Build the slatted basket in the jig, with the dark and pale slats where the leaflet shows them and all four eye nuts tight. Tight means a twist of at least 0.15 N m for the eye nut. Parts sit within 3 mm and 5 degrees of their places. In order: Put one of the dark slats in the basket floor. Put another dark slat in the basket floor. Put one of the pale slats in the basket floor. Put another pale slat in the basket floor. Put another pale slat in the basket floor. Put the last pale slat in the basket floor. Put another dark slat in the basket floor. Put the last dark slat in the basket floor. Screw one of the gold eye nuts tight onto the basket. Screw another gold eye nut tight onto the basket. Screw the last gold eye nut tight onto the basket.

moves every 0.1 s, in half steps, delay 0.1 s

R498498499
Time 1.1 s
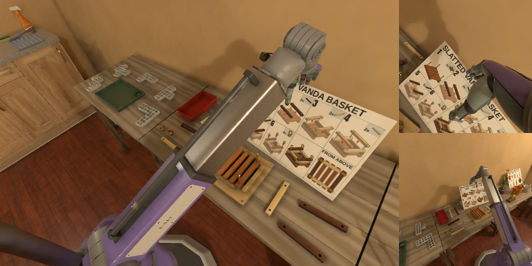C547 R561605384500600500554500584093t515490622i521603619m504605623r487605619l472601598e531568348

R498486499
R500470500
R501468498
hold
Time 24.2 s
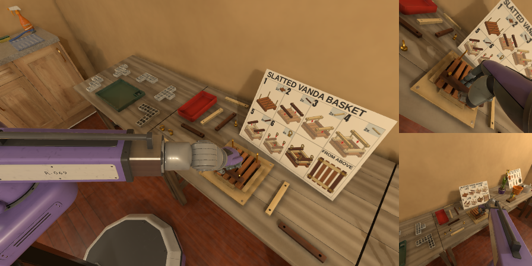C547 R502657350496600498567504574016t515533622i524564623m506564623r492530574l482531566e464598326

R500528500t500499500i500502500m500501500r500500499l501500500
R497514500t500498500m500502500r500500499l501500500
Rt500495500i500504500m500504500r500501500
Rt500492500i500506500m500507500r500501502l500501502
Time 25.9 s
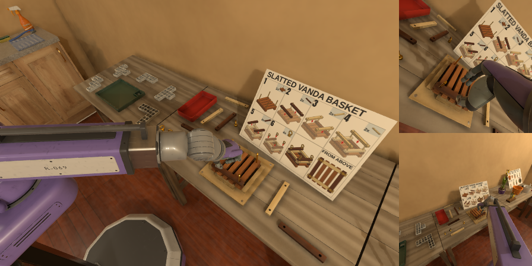C547 R502647354496600497574504567032t515524622i524571623m506571623r491531578l482532570e462591331

R494490590501560498500
R494500597501564498500
R493502599500566497500
R491502597500568497500
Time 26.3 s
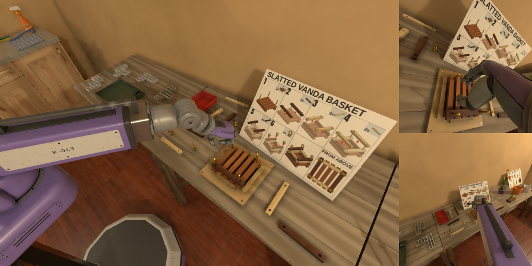C547 R501644372496600499595504530032t515524622i524571623m506571623r491531578l482532570e454589352

R490500596501566496500
R490498596500566497500
R490500596500566497500
R493502599500566497500
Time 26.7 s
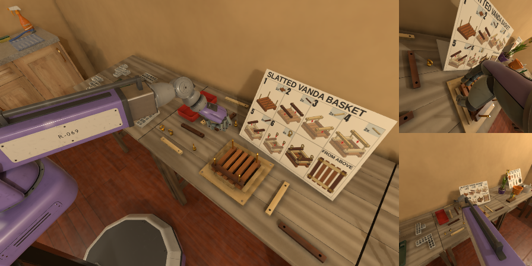C547 R498644396498600500597502476032t515524622i524571623m506571623r491531578l482532570e451590388

R500510596498562499500
R509520590497554500500
R522534582499544502500
R536546573500532500500
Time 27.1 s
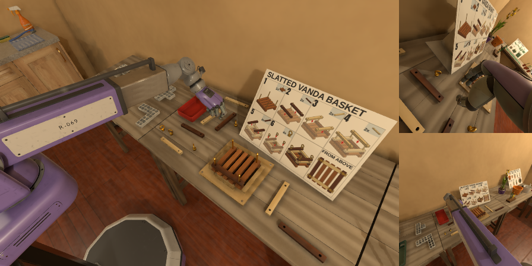C547 R498646414500600499580500441032t515524622i524571623m506571623r491531578l482532570e456592410

R539546555500518500500
R534538535
R523524516
R513510507
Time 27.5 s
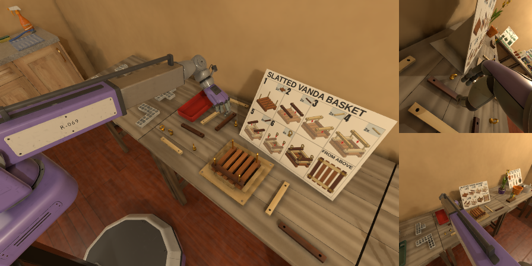C547 R506657427500600499570499429032t515524622i524571623m506571623r491531578l482532570e468602427

R504502501
hold
hold
hold
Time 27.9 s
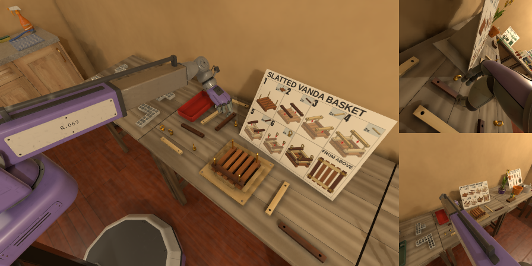C547 R507658427500600499570499429032t515524622i524571623m506571623r491531578l482532570e468602427

hold
hold
R500496497
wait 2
R500502497500502500500
R499520494
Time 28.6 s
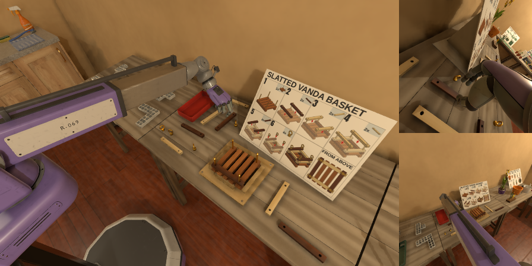C547 R508657427500600499570500429032t515524622i524571623m506571623r491531578l482532570e468602427

R499538492502502501500
R500546493503502500500
R502548494t500503500i500497500m500498500
R501542496t500506500i500494500m500495500
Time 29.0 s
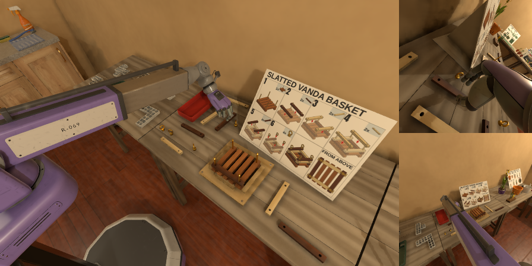C547 R508666426500600500569500428032t515524622i524571623m506571623r491531578l482532570e469611426

R500532497m500495500
R500518497t501509497i500495499m500496499r500500499l501500500
Rt500501500i500499500m500499500l500500501
R498498499
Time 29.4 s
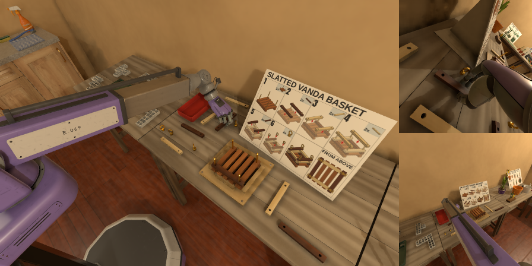C547 R508672426500600500569500428018t515532621i524564623m506566622r491531578l482532570e469615426

hold
Rt500499500
hold
R501498498t500504500i500496500m500496500
R502500497t500505500i500494499m500495500
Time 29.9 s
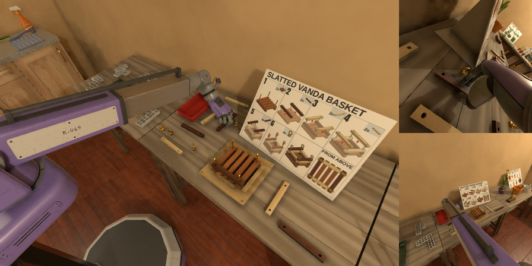C547 R508672426500600500569500428021t515530622i524565623m506566623r491531578l481532570e469615426

Rt500505500m500495500
Rt500501500i500501500m500499500
Rt501506498i499499500m500498499r500500498l501500499
Rr500499496l502500497
Ri500497500m500497499l502499496
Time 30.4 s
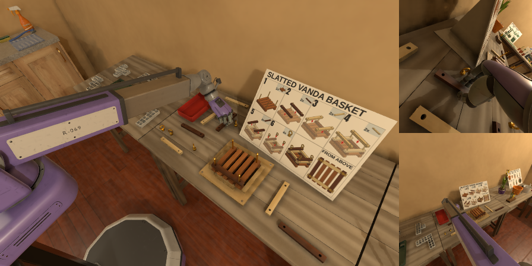C547 R508672426500600500569500428015t515533622i524563623m507563623r491531577l481532570e469615426

Rr500499496l502499496
Rr500499496l501500497
Rr500499496
R498494499
R498484499
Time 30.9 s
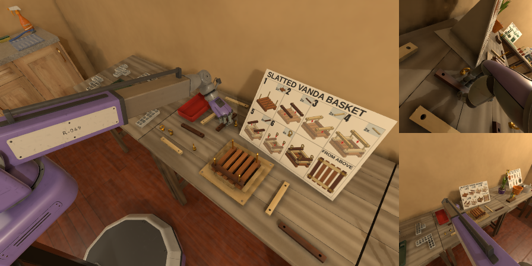C547 R508672426500600500569500428015t515533622i524562623m507563623r491530573l482531564e469615426

R500470500
R501458498
R500454497
R501460496
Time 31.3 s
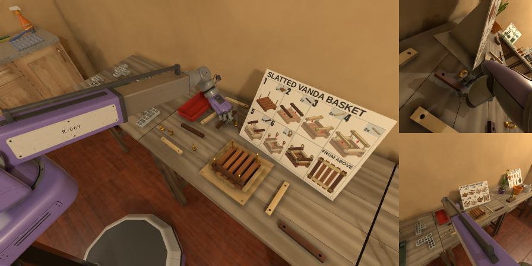C547 R508665426500600500569500428015t515533622i524562623m507563623r491530572l482531564e469608426

R501470496
hold
hold
hold
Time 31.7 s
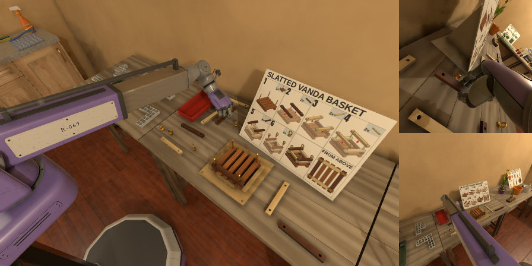C547 R508661425500600500569500428015t515533622i524562623m507563623r491530572l482531564e469605425

R503490490500492500500
R505482476500482500500
R510472463500472500500
R512464452500462500500
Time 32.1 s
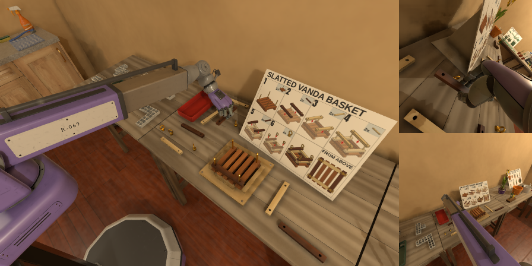C547 R509659423500600500573500432015t515533622i524562623m507563623r491530572l482531564e468604422

R512454439501450498500
R513446428500442497500
R516450423500440497500
R522458422501438498500
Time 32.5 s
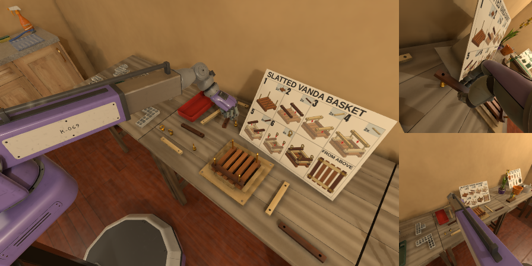C547 R512649409500600499594500467015t515533622i524562623m507563623r491530572l482531564e465594397

R523468420501436498500
R521476416501436498500
R519484415501436498500
R521494416501438498500
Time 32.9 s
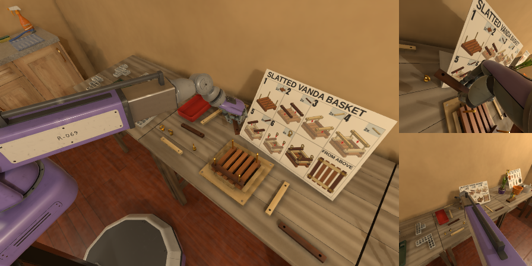C547 R517643392501600500599499513015t515533622i524562623m507563623r491530572l482531564e468589370

R520500421500438500500
R521502426500442500500
R518502434501448498500
R513504445501458498500
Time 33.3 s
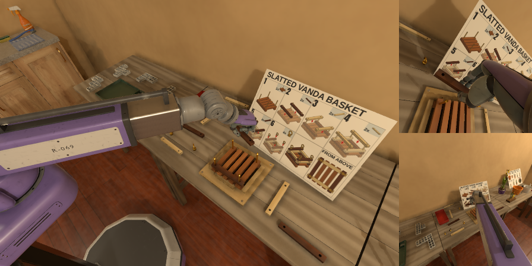C547 R521643378501600500587499550015t515533622i524562623m507563623r491530572l482531564e475589353

R507504463500470500500
R503502475500480500500
R501500488502488501500
R499500494
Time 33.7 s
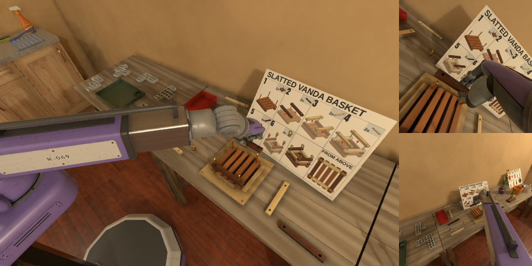C547 R523644369502600501572498569015t515533622i524562623m507563623r491530572l482531564e481590342

R500500497
Rt499505499r500500498l501500500
hold
hold
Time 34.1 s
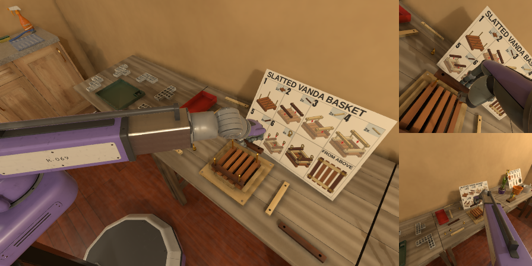C547 R524644368501600502571498571015t515532622i524562623m507563623r491530572l483531564e482591341

hold
hold
R499498502
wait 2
Rt501505498i499499500m499496498
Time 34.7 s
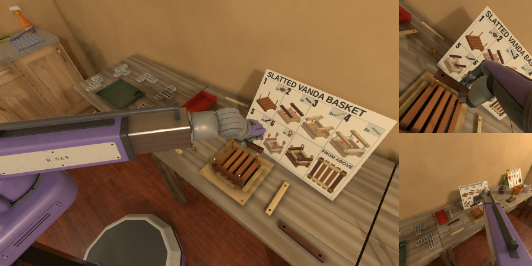C547 R523644369501600502571498571015t514532623i524562623m507563623r492530571l483531563e482590341

hold
R497500500497500500500
R497508500496502502500
R496514502496504502500m500498500
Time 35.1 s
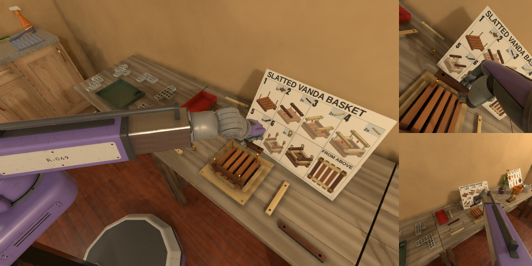C547 R523644369501600501571499570015t515532622i523562623m506562623r492530571l483531563e482591342

R494516501496504502500
R496514499
R498514499
R499512502
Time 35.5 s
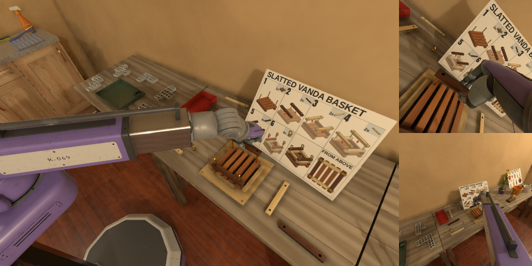C547 R523647369500600499572501569015t515532622i523562623m506562623r492530571l483531563e481593343

R499508502
hold
R498500499
hold
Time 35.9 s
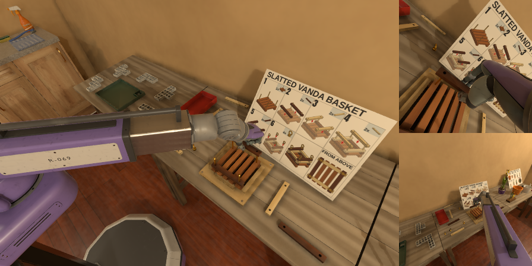C547 R523649369500600499572501569015t515532622i523562623m506562623r492530571l483531563e481594343

hold
R501496498501496498500
R501490496501492496500
R500484497501492496500
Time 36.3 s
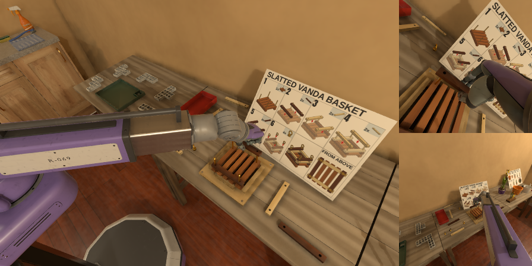C547 R523649369500600499571500570015t515533622i523562623m506562623r492530571l483531563e481594342

R498480499
R500486497t500504499m500497498
hold
hold
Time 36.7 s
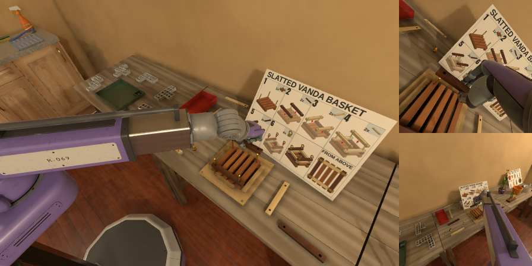C547 R523646368502600499569499572015t515532622i523562623m506562623r492530571l483531563e481592341

hold
R500506503502498504500
R502512504504498508500
R502514501504498505500
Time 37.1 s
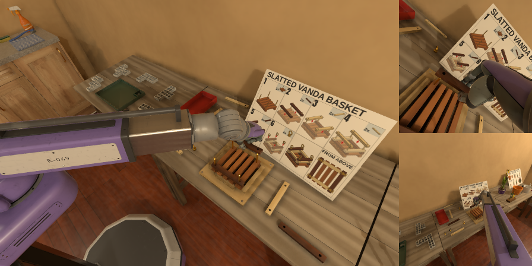C547 R523647369500600500568500573015t515532622i523562623m506562622r492530571l483531563e482592341

R502512501
R499510502
R499510502
R498506499
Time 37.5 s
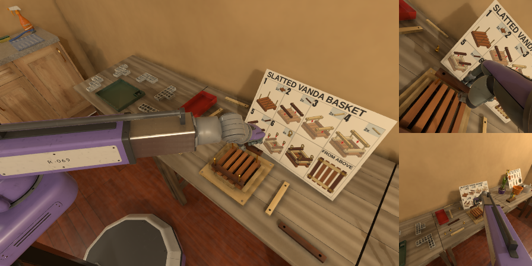C547 R523650369499600501568500573015t515532622i523562623m506562622r492530571l483531563e483595341

hold
hold
hold
R500514500500500503500
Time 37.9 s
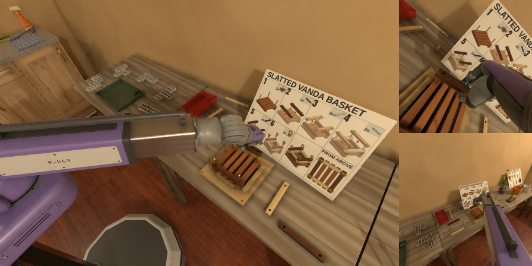C547 R523651369499600501568500573015t515532622i523562623m506562622r492530571l483531563e483596341

R500532497502500504500t499504499m500498500
R500540497504500505500t500501500i500499500m500499500r500500499
R498538499504500505500t500499500i500501500m500500499r500500501l500500501
R498530499502500504500m500501499r499500500l499500500
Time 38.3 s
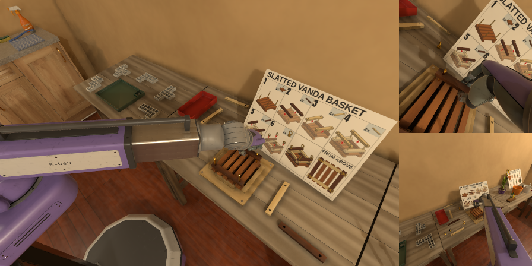C547 R523657369496600503568501573016t515532622i523562623m506562623r492530571l483531563e485600340

R499520502500500503500t500499500i500502500m500501500r500500499l501500500
Rt500499500m500502500r500500499l501500500
Rt500497500i500503500m500503500l501500500
Rt500494500i500507500m500507500r500500502l500500503
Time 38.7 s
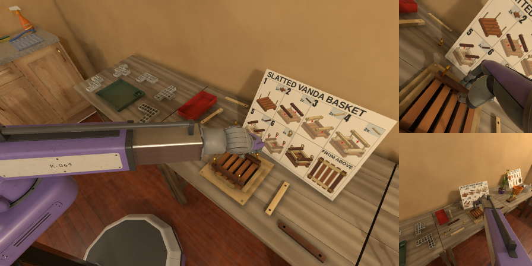C547 R523661369494600503568502573019t515530622i523564623m506564622r492530572l483531563e486605340

Rt500494500i500507500r500501503
Ri500504500r500501503l500502504
R498500499r500501503l500502505
Rr500501503
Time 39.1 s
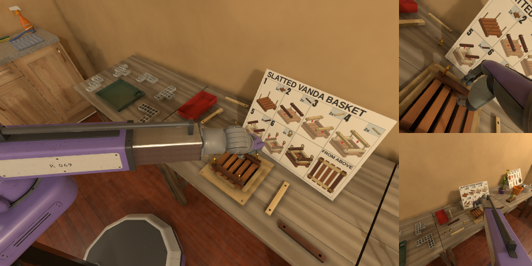C547 R523661369494600503568502573031t515524622i523571624m506571622r492531576l482532567e486604340

Rt500501500i500499500m500499501l499501505
Rt500498500i500502500m500502501l499501505
Rl499501505
Rm500502500
Rl500501504
Rl500501503
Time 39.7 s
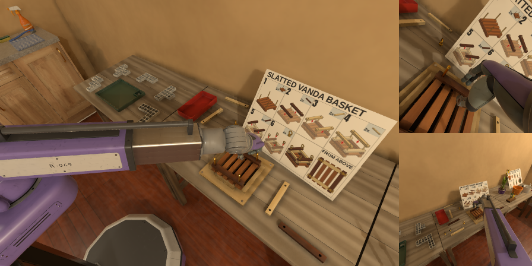C547 R523661369494600503568502573035t514522622i523572623m506572623r492532579l482532571e486604340

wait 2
Rt501502500i500498500m500499500
R500500500l500501501
R500498500
hold
R500496500l500500501
R500490500l501500500
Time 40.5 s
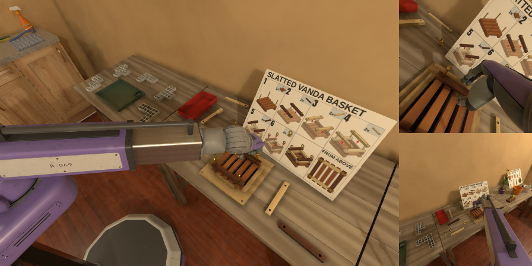C547 R523661369494600503568502573032t515524622i523571623m506572623r492532579l482533572e486604340

R500480500l501500500
R493474507500508500500l501500499
R481470516500516500500
R466464527501528498500
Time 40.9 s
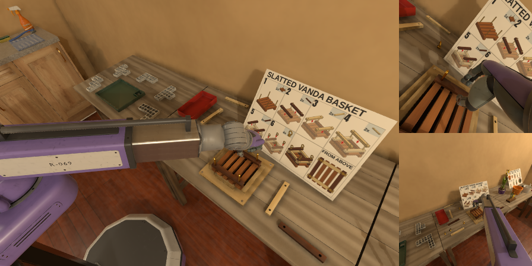C547 R522657370494600504571502571032t515524622i523571623m506572623r492532578l482533571e485602341

R454456536500540497500
R445450549497550498500
R439448560497558498500
R444460563498558499500
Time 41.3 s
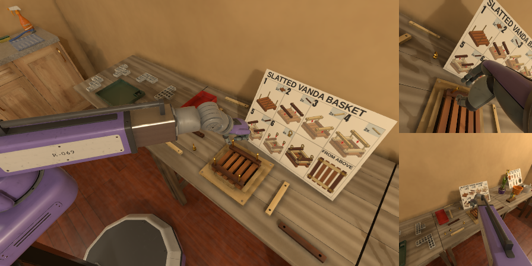C547 R512647379496600504589501545032t515524622i523571623m506572623r492532578l482532571e470594351

R453476562498552499500
R460488565497552500500
R463494572497554500500
R467498577498554499500
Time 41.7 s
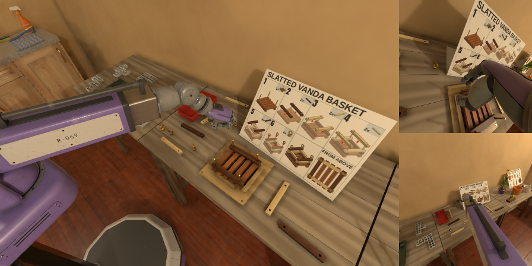C547 R502643392498600504600501507032t515524622i523571623m506572623r492532578l482532571e455589369

R473500579498552499500
R476504581497552500500
R477510587497552500500
R479522594497552500500
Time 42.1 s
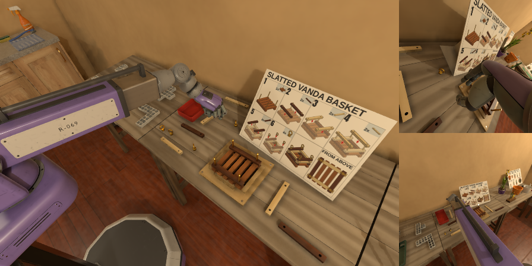C547 R495644412501600502593500464032t515524622i523571623m506572623r492532578l482532571e450590400

R483536599499552502500
R487546597498550503500
R488548588498546503500
R492540569499536502500
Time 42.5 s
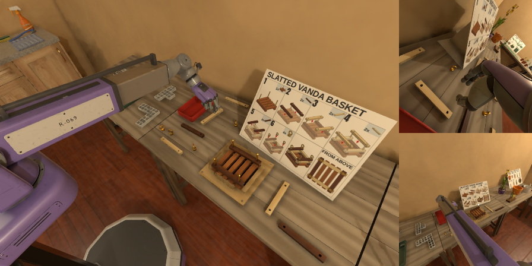C547 R492651430500600500577500436032t515524622i523571623m506572623r492532578l482532571e452596422

R497528545499526502500
R499516522502514501500
R500508510502506501500
R500502503
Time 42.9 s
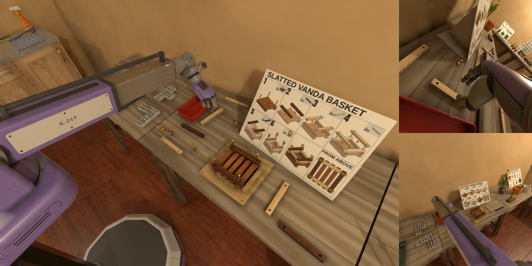C547 R492657439500600500565500424032t515524622i523571623m506572623r492532578l482532571e455602438

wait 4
R500498497
hold
R501498496
hold
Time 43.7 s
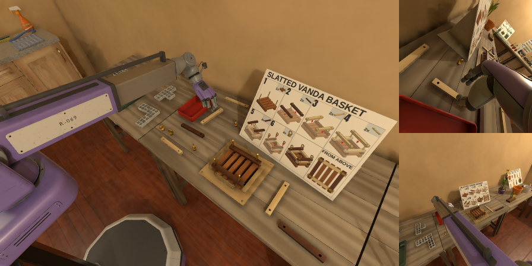C547 R492657439500600500565500424032t515524622i523571623m506572623r492532578l482532571e456602438

hold
R501518498500502500500
R506538499
R507548500
